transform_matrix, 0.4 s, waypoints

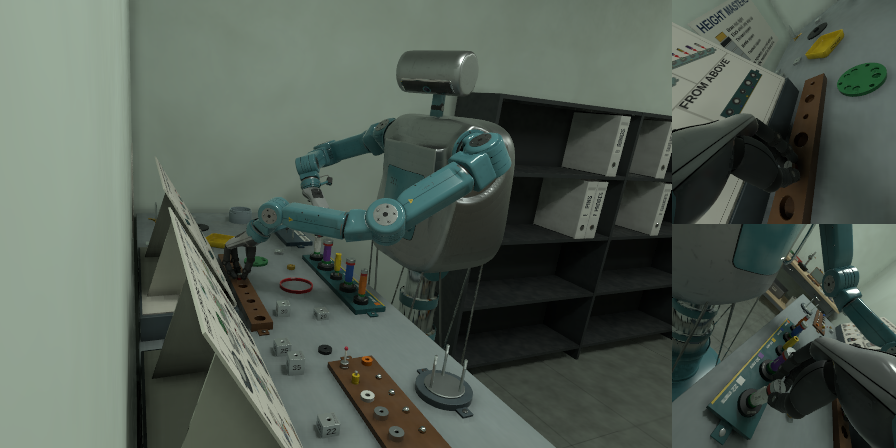R 305 -167 108, 0 1 -100, 0 100 1, 13, tips 16 32 124, 24 62 125, 6 59 125. L 584 -26 36, 0 0 -100, -71 71 0, 7, tips 15 -33 125, 24 -53 126, 7 -56 126. Base. Camera 837 1117 514, -40 -88 -26, -91 39 10
right matrix: -1.000 -0.001 0.002 0.305 -0.001 1.000 0.005 -0.167 -0.002 0.005 -1.000 0.108; gripper: 0.013; thumb: 0.016 0.032 0.124; index: 0.024 0.062 0.125; middle: 0.006 0.059 0.125
left matrix: -0.707 -0.707 0.002 0.584 -0.707 0.707 0.004 -0.026 -0.004 0.001 -1.000 0.036; gripper: 0.007; thumb: 0.015 -0.033 0.125; index: 0.024 -0.053 0.126; middle: 0.007 -0.056 0.126
base: 0.000 0.000 0.000

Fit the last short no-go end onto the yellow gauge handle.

right matrix: -1.000 0.000 0.000 0.305 0.000 1.000 0.003 -0.168 0.000 0.003 -1.000 0.099; gripper: 0.000; thumb: 0.017 0.048 0.119; index: 0.022 0.052 0.122; middle: 0.006 0.054 0.122
left matrix: -0.707 -0.707 0.001 0.584 -0.707 0.707 0.003 -0.027 -0.003 0.001 -1.000 0.036; gripper: 0.000; thumb: 0.016 -0.048 0.120; index: 0.023 -0.045 0.124; middle: 0.006 -0.051 0.123
